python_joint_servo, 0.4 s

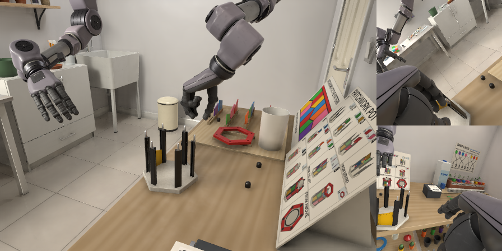R joints -7 -5 76 -124 63 111, 350 12 183, -16 43 -89, 63 73 24, 96, tips 15 -12 123, 26 105 124, 5 106 125, -16 106 122, -40 102 103. L joints -25 42 107 76 -77 -92, 226 356 190, -2 -1 -100, 10 100 -1, 18, tips 15 -30 124, 22 -63 125, 5 -63 125, -11 -40 66, -27 -38 60. Torso joints 732. Base. Camera 827 572 426, -85 -35 -39, -39 92 2
right.servo_j([-0.118, -0.079, 1.327, -2.158, 1.106, 1.933])
right.gripper.move(0.096)
right.move_thumb(0.015, -0.012, 0.123)
right.move_index(0.026, 0.105, 0.124)
right.move_middle(0.005, 0.106, 0.125)
right.move_ring(-0.016, 0.106, 0.122)
right.move_little(-0.040, 0.102, 0.103)
left.servo_j([-0.443, 0.732, 1.874, 1.334, -1.351, -1.606])
left.gripper.move(0.018)
left.move_thumb(0.015, -0.030, 0.124)
left.move_index(0.022, -0.063, 0.125)
left.move_middle(0.005, -0.063, 0.125)
left.move_ring(-0.011, -0.040, 0.066)
left.move_little(-0.027, -0.038, 0.060)
torso.move(0.732)
base.move(0.000, 0.000, 0.000)

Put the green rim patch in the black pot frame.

left.servo_j([-0.532, 0.886, 1.822, 1.495, -1.191, -1.665])
left.move_thumb(0.015, -0.029, 0.124)
